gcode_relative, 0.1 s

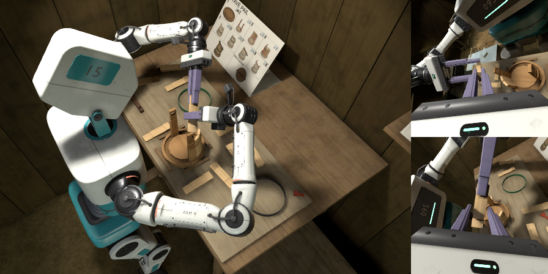R 371 -52 306, -25 71 -65, 83 -19 -53, 48. L 397 -8 334, -50 -67 -54, -26 71 -65, 11. Base. Camera 2 -705 1299, 30 47 -83, 84 -54 0

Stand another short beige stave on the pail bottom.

T1 G91 G1 X1.9 Y-5.4 Z4.7 A0.0 B0.0 C-0.3 S48.3
T2 G91 G1 X0.0 Y0.0 Z0.0 A0.0 B0.0 C0.0 S0.0
